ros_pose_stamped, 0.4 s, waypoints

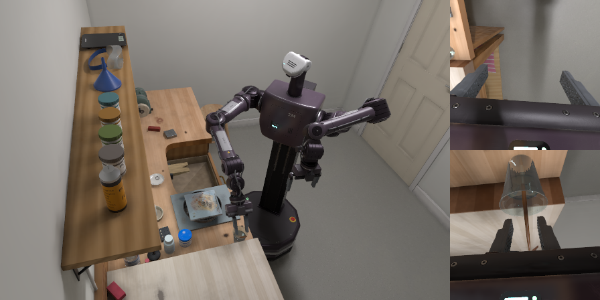R 700 59 106, 45 46 -77, -71 71 0, 36. L 460 215 256, 0 0 -100, -67 74 0, 110. Camera 1480 306 1277, -68 -32 -66, -47 88 7
right_pose: {position: {x: 0.7005, y: 0.0591, z: 0.1056}, orientation: {x: -0.359, y: 0.869, z: 0.133, w: 0.315}}
right_gripper: {position: 0.0362}
left_pose: {position: {x: 0.4597, y: 0.2146, z: 0.2561}, orientation: {x: 0.359, y: -0.933, z: 0.001, w: 0.000}}
left_gripper: {position: 0.1100}

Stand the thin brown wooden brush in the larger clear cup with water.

right_pose: {position: {x: 0.6980, y: 0.0569, z: 0.1126}, orientation: {x: -0.359, y: 0.868, z: 0.133, w: 0.316}}
left_pose: {position: {x: 0.4598, y: 0.2145, z: 0.2561}, orientation: {x: 0.359, y: -0.933, z: 0.000, w: 0.000}}
